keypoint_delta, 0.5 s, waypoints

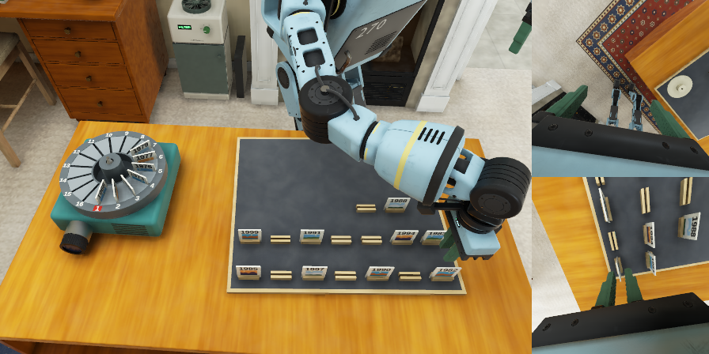R 350 695 351, 0 100 1, -3 -1 100, 17. L 605 534 802, 0 100 0, -83 0 -56, 110. Base. Camera 818, 0 80 60, 100 0 0

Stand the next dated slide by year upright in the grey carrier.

R520538493501500497503501497 L500500500 B500500500
